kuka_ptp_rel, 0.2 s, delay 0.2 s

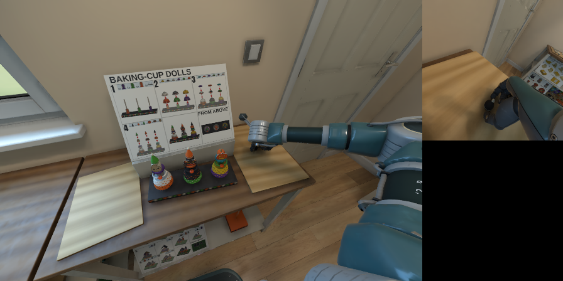R joints 104 65 -123 110 -131 79 -48, 541 -355 785, 23 8 -97, 31 -95 0, 19, tips 15 23 124, 15 70 125, 7 44 75, -10 40 66, -21 39 60. Torso joints 554. Base. Head -14 43. Camera 133 -25 1281, 71 -18 -69, -25 -97 0

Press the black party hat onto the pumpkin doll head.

GRIP(11.5)
SET_thumb({thumb_x 0.1, thumb_y 1.3, thumb_z 0.0})
SET_index({index_x 0.0, index_y -1.8, index_z 0.1})
